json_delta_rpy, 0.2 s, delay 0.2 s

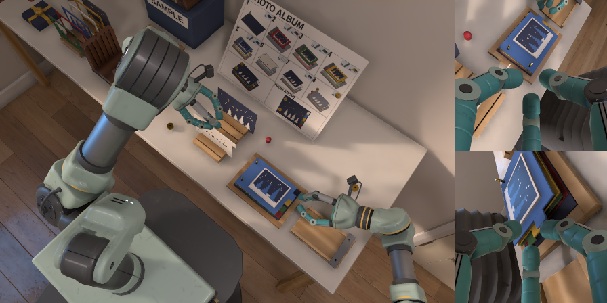R 457 -158 855, -25 88 -40, -3 -42 -91, 21, tips 0 -19 147, 16 9 147, -16 9 146. L 408 138 1035, 17 -72 -67, -38 -67 63, 19, tips 0 18 147, 15 -9 147, -15 -9 147. Base. Camera 84 -161 1802, 33 26 -91, 65 -76 2

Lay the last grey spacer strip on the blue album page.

{"right": {"position": {"x": -2.7, "y": -14.5, "z": 4.9}, "rotation": {"roll": -6.6, "pitch": -1.3, "yaw": -0.6}, "grip": 0.29}}
